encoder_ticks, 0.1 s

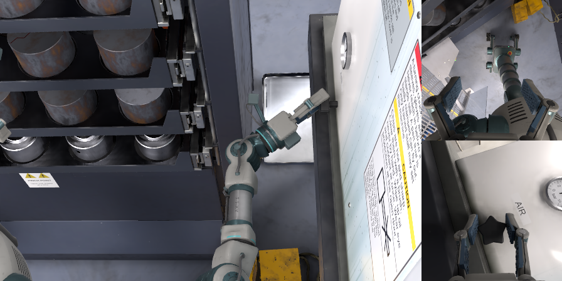R joints 55 26 -57 66 -49 -53 26, 783 -303 969, 92 -36 15, -23 -21 95, 47. L joints -11 141 56 125 -33 82 -116, 276 150 1188, 0 0 -100, 0 -100 0, 96. Torso joints 328. Base. Camera 47 -643 2185, 37 35 -86, 56 -82 -9
2679,2349,1396,2795,1493,1449,2348,47,1925,3653,2688,3475,1670,2983,729,96,328,0,0,2048

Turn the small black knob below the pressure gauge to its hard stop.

2692,2378,1390,2842,1621,1463,2181,37,1925,3654,2688,3475,1670,2983,730,96,328,0,0,2048
